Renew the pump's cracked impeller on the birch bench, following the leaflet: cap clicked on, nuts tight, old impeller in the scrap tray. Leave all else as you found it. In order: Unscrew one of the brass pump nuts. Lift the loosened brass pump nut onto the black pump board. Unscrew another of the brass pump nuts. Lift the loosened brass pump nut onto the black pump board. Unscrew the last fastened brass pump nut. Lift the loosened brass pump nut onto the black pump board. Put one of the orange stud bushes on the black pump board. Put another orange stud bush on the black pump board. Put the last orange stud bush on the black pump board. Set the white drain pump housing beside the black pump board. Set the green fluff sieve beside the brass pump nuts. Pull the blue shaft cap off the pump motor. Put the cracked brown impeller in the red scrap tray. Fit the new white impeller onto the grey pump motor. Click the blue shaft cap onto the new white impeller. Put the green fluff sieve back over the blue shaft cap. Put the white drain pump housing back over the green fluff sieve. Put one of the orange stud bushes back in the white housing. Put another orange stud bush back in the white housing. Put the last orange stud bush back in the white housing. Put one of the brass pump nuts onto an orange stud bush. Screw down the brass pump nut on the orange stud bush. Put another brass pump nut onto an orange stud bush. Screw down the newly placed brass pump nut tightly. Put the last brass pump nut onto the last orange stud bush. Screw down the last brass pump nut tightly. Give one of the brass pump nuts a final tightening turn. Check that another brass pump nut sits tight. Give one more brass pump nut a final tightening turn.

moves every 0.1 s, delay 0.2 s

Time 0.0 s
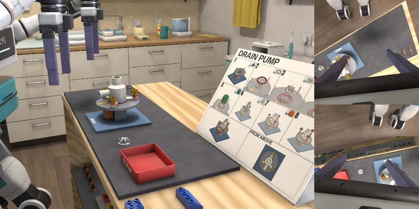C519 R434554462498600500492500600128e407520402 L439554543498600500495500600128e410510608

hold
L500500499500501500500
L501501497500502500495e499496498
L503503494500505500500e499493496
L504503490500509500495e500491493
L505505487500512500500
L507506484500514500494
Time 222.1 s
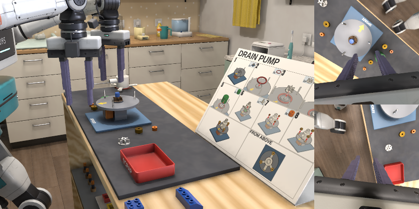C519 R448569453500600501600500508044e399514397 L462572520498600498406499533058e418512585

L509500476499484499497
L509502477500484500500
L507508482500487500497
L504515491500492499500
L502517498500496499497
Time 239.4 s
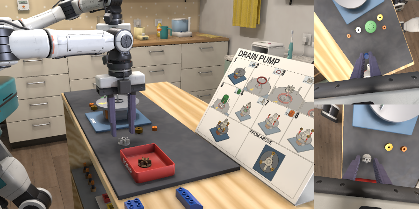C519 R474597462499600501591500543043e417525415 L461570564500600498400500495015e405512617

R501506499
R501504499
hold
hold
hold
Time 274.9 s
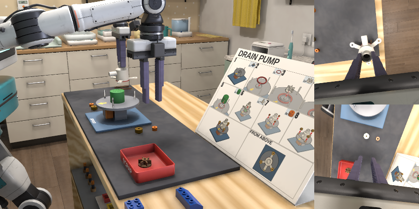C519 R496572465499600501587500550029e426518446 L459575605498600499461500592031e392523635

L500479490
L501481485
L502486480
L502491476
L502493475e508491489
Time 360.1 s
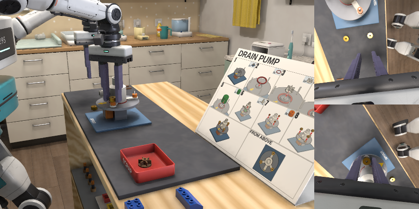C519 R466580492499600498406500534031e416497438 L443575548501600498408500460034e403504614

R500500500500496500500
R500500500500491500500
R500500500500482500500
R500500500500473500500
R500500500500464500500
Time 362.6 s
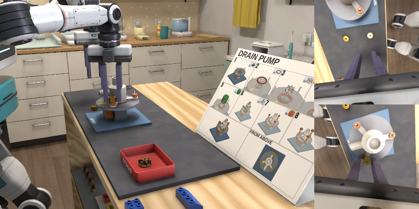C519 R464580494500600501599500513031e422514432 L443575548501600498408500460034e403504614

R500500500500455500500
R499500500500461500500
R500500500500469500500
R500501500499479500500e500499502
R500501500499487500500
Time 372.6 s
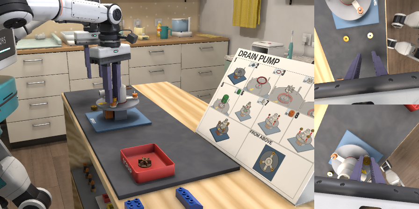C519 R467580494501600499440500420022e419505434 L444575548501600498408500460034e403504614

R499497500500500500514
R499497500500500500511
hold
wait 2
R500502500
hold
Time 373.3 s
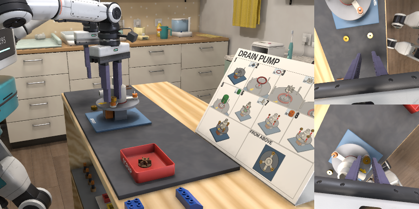C519 R467579494501600499441500419033e419504434 L443575548501600498408500460034e403504614

hold
hold
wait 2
R500502500
hold
hold
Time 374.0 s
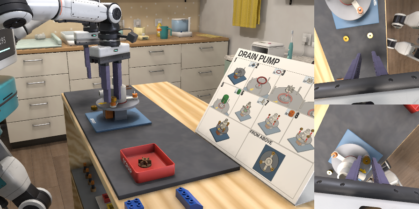C519 R467580494501600499441500419033e419505434 L443575548501600498408500460034e403504614

hold
R500498500500499500500
R500495500
R500491500500498500500
R500488499500496500500
R500484498500493500500
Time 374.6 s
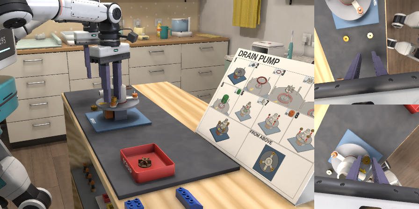C519 R467579494501600499442500419033e419505435 L443575548501600498408500460034e403504614

R499482495500491500500
R497486491500488500500e494493492
R495492487500484500500
R495496484500483500500
R494498483500483500500
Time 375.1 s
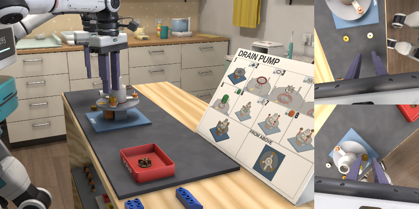C519 R466571492501600499455500411033e417502433 L443575548501600498408500460034e403504614

R494498483500483500500 L500501499
R494499483500483500500 L499502497
R494500483500484500500 L500505495
R494499483500484500500 L501507493
R494498483500483501500 L501510490
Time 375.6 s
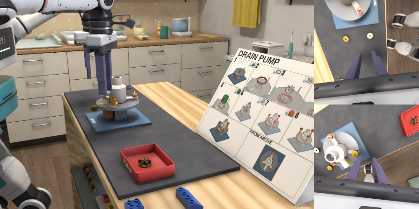C519 R462570483502600500487500401033e414503423 L443576547501600498408500460034e404504614

R493498483500483501500 L500511488
R493500483500483500500 L499513486
R494500483500484500500 L499514485
R495499483499484500500 L500515485
R494499483499483500504 L500516487
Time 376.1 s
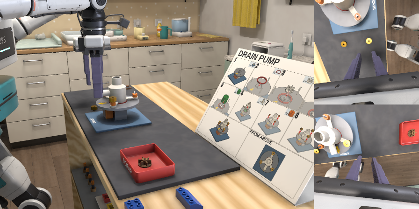C519 R458569474502600501520501402033e410505414 L443581541501600498408500460034e407505609

R494498484500483500500 L500517489
R493498484500483501500e490502488 L500517491
R493499483500484501500 L501519493
R494499484500484500500 L501520496
R495499485500484500500 L501519498e504505497
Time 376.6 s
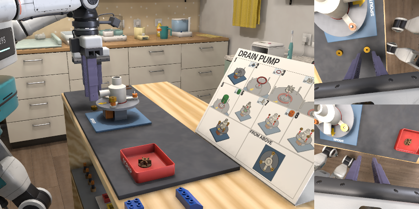C519 R454569465501600501550500414037e405507406 L443591534501600498408500460034e412509604

R494499486499486500500 L501516499
R495499489499489500500 L500514499
R496499492500491500503 L500512499
R497500494500494501500 L501507499
R499500496500497501500 L500503500
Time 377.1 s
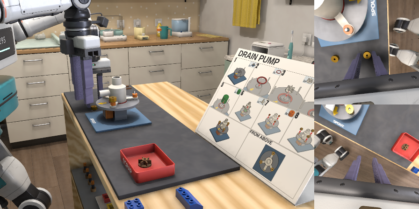C519 R451568457501600501572500431037e400510400 L444600533501600498408500460034e414513602

hold
R500500500500500500503 L500501500
R499500500500500500494
L500500500
R500500500
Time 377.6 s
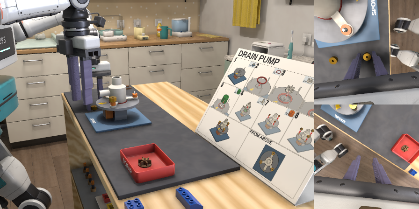C519 R450568455501600501576500435040e399510399 L444602533501600498408500460034e415514602

hold
hold
hold
L499500500500500500466
hold
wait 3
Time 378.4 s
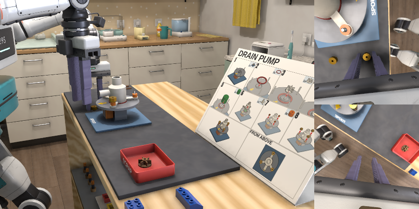C519 R450568455501600501576500435034e399511399 L443603533501600498408500460033e415514602

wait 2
L500499500
L500496500500499500500
L500492501500498500500
L499488501500497500500
L500486500500492500500
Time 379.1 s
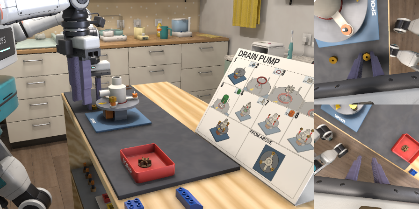C519 R450568455501600501576500435034e399510399 L443601533501600498409500459024e414513602

L501487499500487500500
L501489499500484500500
L501490499500483500500
L500491499500482500500
L500491499500482500500
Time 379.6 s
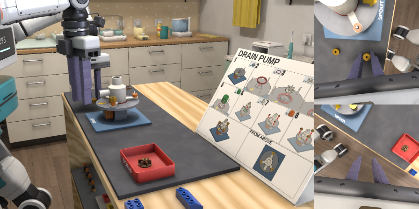C519 R450568455501600501576500435034e399510399 L444595533501600498420500440024e413510602

L501490499500482500500
L501490499500482500500e496490496
L501491499500482500500
L500490499500482500500
L501490500500482500500
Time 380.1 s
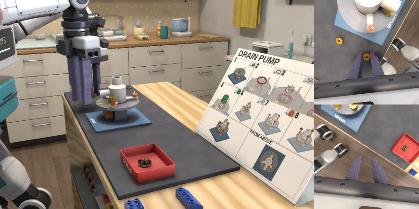C519 R450568455501600501576500435034e399511399 L444589534502600498446500416024e411505601

L501491499500481500500
L501491499500481500500
L500491499500482500500
L500491499500482500500
L501491498500482500500
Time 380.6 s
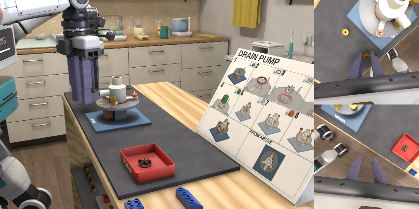C519 R450568455501600501576500435034e399511399 L445584534503600499479500402024e409501600

L502492497500482500500
L503492496500482500500e498491492
L503492496500482500500
L503493497500482500500
L503495497500482500500
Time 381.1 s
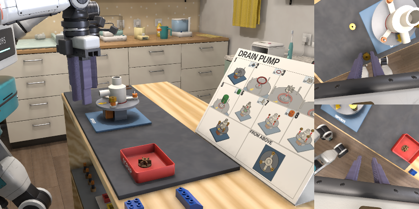C519 R450568455501600501576500435034e399511399 L445579533503600500514500401024e408497597

L503494496500482500500
L504494495500482500500
L504495495500482500500
L504496495500482500500
L504496495500482500500
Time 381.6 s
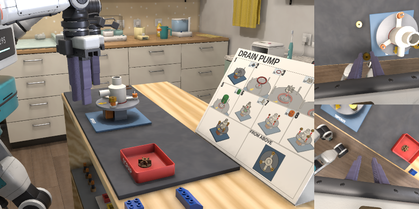C519 R450568455501600501576500435034e399511399 L446576532502600501548500412024e407494593

L505496494500482500500
L505496494500482500500
L506497494500482500500
L505497494500482500500e498494488
L505496494500482500500
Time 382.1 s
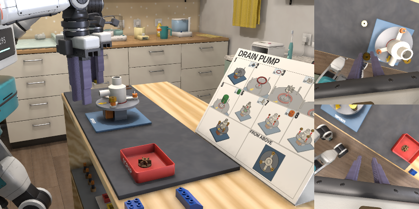C519 R450568455501600501576500435034e399511399 L448574529502600502575500434024e407492589

L505496494500482500500
L506497494500482500500
L506498494500482499500
L505499494500482499500
L505499493500482500500
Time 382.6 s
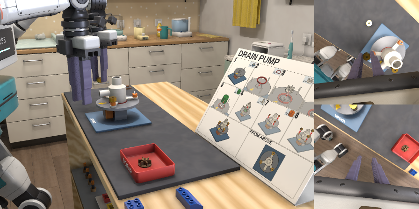C519 R450568455501600501576500435034e399511399 L450572526501600502594500465024e406490582

L505500493500482500500
L505502493500482500500
L505504494500483500500
L504506495500485500500
L502508497499489500500
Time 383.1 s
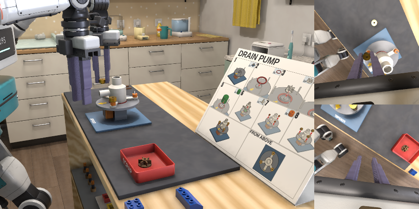C519 R450568455501600501576500435034e399511399 L452573522500600503600500499024e406489576

L500510498499493500500
L500508499500496500500
L501505500
hold
hold
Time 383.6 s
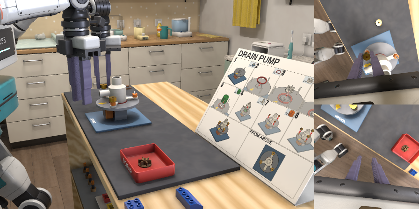C519 R450568455501600501576500435034e399511399 L452577520500600502599500515024e407490574

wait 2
L501500500
L501501500
L500502500
L500502500
L500502500
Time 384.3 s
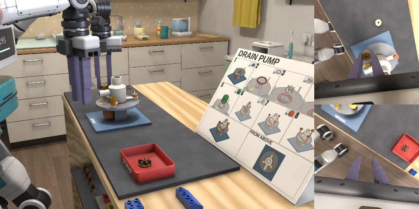C519 R450568455501600501576500435034e399511399 L453578520500600502599500515024e408490574

L501502500
L501502500
hold
hold
hold
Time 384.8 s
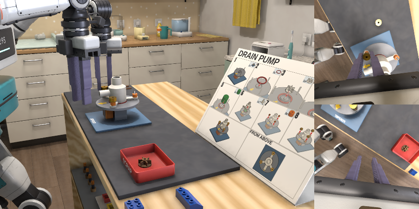C519 R450568455501600501576500435034e399511399 L453579520499600502599500515024e408491574

hold
L500501500
hold
L500502500
hold
L500502501
L501502500
hold
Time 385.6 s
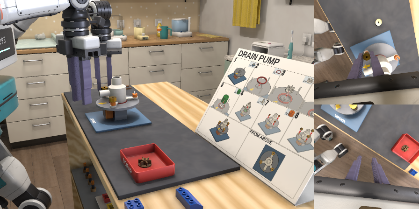C519 R450568455501600501576500435034e399511399 L453579520500600502599500515024e408491574

L501501500
hold
hold
L501501500500503500500
L501501500500507500500
L501501500500513500500
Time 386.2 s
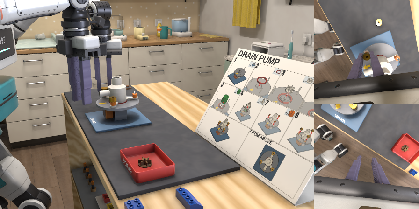C519 R450568455501600501576500435034e399511399 L453580520500600502599500514024e408491574

L501501500500520500500
L500501500500528500500
L500501500500535500500
L500501500500540500500
L500501500500542500500
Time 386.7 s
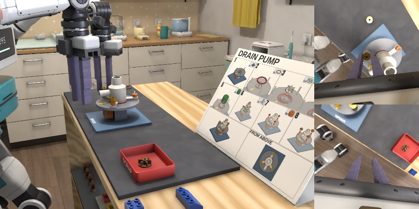C519 R450568455501600501576500435034e399511399 L454580521501600502597500476024e410493575

L500501500500543500500
L499501500500544500500
L500501500500544500500e504507505
L500501500500544500500
L499501500500544500500
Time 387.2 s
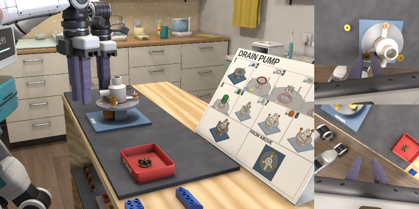C519 R450568455501600501576500435034e399511399 L456580520502600501549500413024e413498579

L499501500500544500500
L499501501500543501500
L500501501500543501500
L500501501500544500500
L500501501500544500500
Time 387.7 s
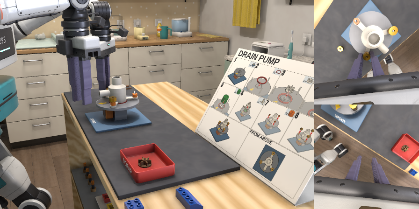C519 R450568455501600501576500435034e399510399 L458580518502600499467500406024e415503581

L500501501500544500500e502506502
L500501501500544500500
L500501501501544500500
L500501502501543500500
L500501501500543500500
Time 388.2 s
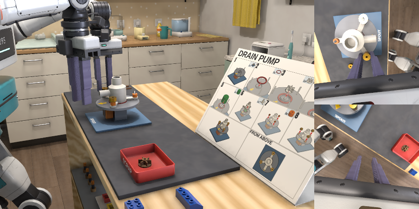C519 R450568455501600501576501435034e399511399 L457580516501600497407500463024e417508583

L500502501500544500500
L500501501501544500500
L500501501501544500500e502504500
L500501501500544500500
L500501501500544500500
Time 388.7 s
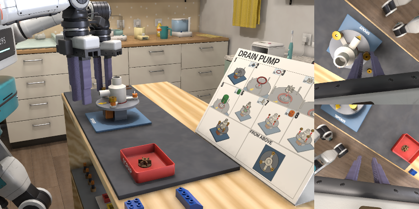C519 R450568455501600501576500435034e399511399 L455580515499600498410500544024e419512584

L501501501501544500500
L501501501500544500500
L501501501500543500500
L501501501500543500500
L501501501500544500500
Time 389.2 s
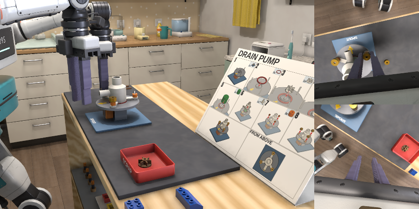C519 R450568455501600501576500435034e399510399 L453580516497600499474500597024e420516585

L501501501500544499500e500502500
L501501501500541499500
L501501500500537500500
L500501500501530500500
L500501500500523499500
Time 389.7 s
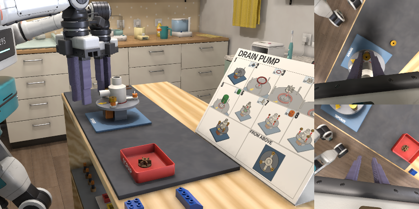C519 R450568455501600501576500435034e399511399 L452580518498600501552500585023e420518585

L500501500500516500500
L500501500500510500500
hold
hold
hold
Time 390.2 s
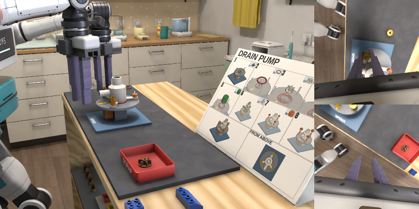C519 R450568455501600501576500435034e399511399 L452580519499600502578500563023e421519585

L500501500500500500515
L500501500500500500508
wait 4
L500500499500499500500
L500500499500495500500
L500500500500490500500
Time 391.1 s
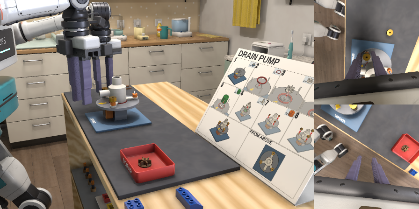C519 R450568455501600501576500435034e399511399 L452580519499600502578500562031e421520585

L500499500500483500500
L500499500500474500500
L500500500500464500500
L500501500500457500500e499493499
L500500500500454500500
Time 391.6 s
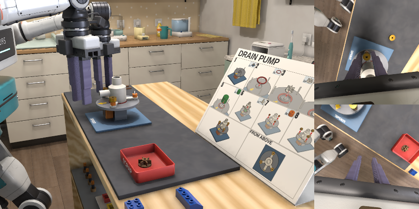C519 R450568455501600501576500435034e399511399 L452580518498600501558500581031e420519585

L499500500500453500500
L500500500500452500500
L500500500500452500500
L500500499499452500500e498492499
L500500499499452500500
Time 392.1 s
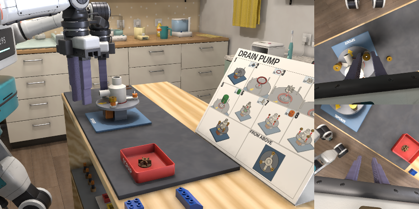C519 R450568455501600501576500435034e399511399 L453580516498600500475499597031e420516584

L500500500500452500500
L500500501500452500500
L500499500500452500500
L500499500500452500500
L501500500500452500500e496490498
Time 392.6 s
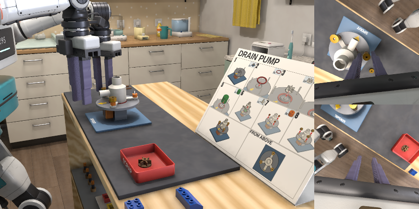C519 R450568455501600501576500435034e399511399 L455580515499600498407500538031e419512584

L500500500499452500500
L500500500500452500500
L500500501500452500500
L500500500500452500500
L500499500500452500500
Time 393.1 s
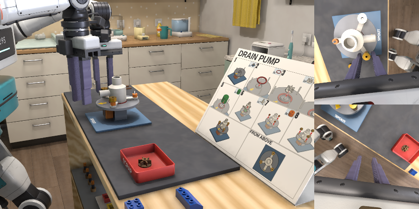C519 R450568455501600501576500435034e399511399 L457580517501600498414500448031e417508583

L500499500500452500500e495488496
L500500500500452500500
L500500500500452500500
L500501500500452500500
L500501500500452500500
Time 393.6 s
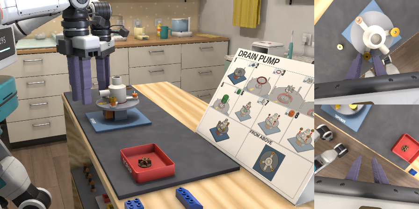C519 R450568455501600501576500435034e399510399 L457580519502600499490500400031e415502581

L500500500500452500500
L500500500501452500500
L500500500501452500500e492488490
L500499500500453500500
L500499500500455500500
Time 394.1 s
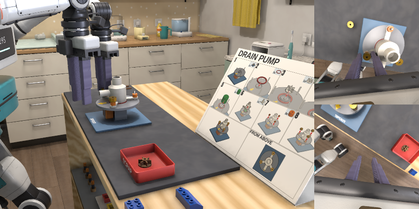C519 R450568455501600501576500435034e399510399 L455580521502600502574500433031e412497578

L500500500500462500500
L500500500500470500500
L500500500500479500500
L500500500500488500500
L500500500500495500500
